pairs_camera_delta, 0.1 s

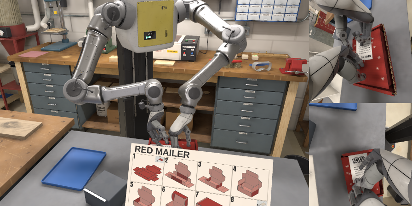R 38 172 1085, 49 85 -22, -42 45 79, 20, tips 14 25 134, 16 76 135, 7 47 81, -11 43 72. L 127 184 1092, 36 88 31, 84 -45 31, 22, tips 15 -31 134, 25 -69 135, 6 -70 135, -11 -70 131. Base. Camera 1568, -1 -90 -43

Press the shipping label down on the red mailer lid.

R: position x=+1 y=-6 z=-4 grip=+1 thumb thumb_x=+0 thumb_y=+0 thumb_z=+0 index index_x=+0 index_y=+1 index_z=+0 middle middle_x=+0 middle_y=+0 middle_z=+0 ring ring_x=+0 ring_y=+0 ring_z=+0 | L: position x=+3 y=+3 z=+2 rotation rx=+0.1 ry=+0.2 rz=-0.5 grip=+2 thumb thumb_x=+0 thumb_y=+0 thumb_z=+0 index index_x=+0 index_y=-4 index_z=+1 middle middle_x=+0 middle_y=+1 middle_z=+0 | base forward=+0 left=+0 turn_left=+0.0
